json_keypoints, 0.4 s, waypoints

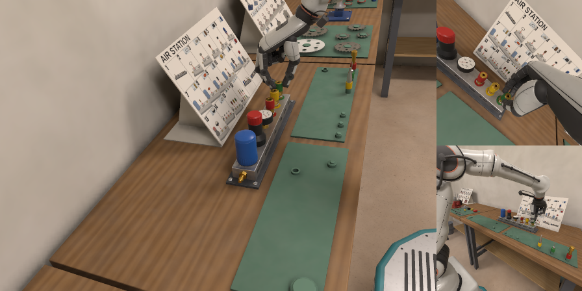R 664 -171 89, -1 1 -100, 98 19 0, 16, tips 21 47 176, 34 84 178, 9 85 178, -14 57 86, -30 57 77. Base. Camera 396 801 598, 38 -72 -58, -92 -37 -13
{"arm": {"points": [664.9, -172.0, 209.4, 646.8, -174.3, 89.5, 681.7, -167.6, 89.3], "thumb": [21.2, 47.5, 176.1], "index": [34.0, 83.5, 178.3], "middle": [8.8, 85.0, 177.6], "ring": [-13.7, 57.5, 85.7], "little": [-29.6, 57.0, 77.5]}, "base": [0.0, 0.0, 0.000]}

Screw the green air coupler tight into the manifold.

{"arm": {"points": [664.2, -170.2, 208.6, 653.8, -167.3, 88.6, 674.2, -172.5, 88.6], "thumb": [22.2, 61.4, 172.2], "index": [32.0, 75.5, 175.3], "middle": [8.9, 78.0, 174.5], "ring": [-14.7, 58.9, 80.6], "little": [-30.1, 58.8, 72.3]}, "base": [-0.1, -0.2, 0.000]}
